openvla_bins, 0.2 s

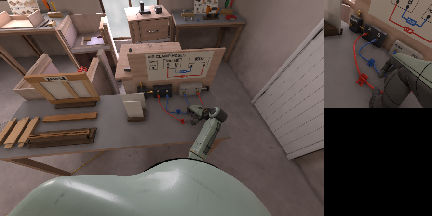R 195 76 906, -20 59 78, -25 -80 55, 18, tips 22 30 129, 23 82 130, 8 52 89, -14 49 80. Base. Head 28 53. Camera 1601, 0 -60 -80

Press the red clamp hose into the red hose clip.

113 134 111 130 136 124 40 128 128 128 128 128 128 128 128 128 128 128 128 128 128 128 128 128
